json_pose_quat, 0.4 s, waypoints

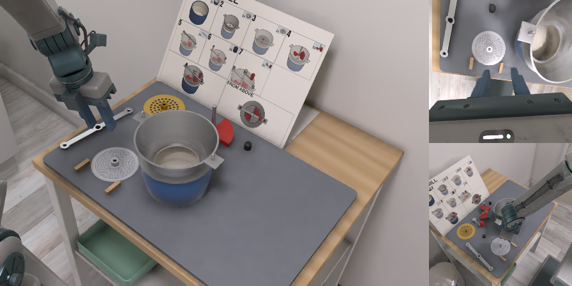R 435 192 172, 18 -16 -97, 30 -93 21, 37. Base. Camera -14 -419 857, 58 41 -71, 62 -78 5
{"arm": {"position": [0.435, 0.192, 0.172], "rotation": [0.096, 0.979, 0.161, 0.077], "gripper": 0.037}, "base": [0.000, 0.000, 0.000]}

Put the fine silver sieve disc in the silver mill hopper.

{"arm": {"position": [0.457, 0.204, 0.064], "rotation": [0.001, 0.991, 0.000, 0.132]}}
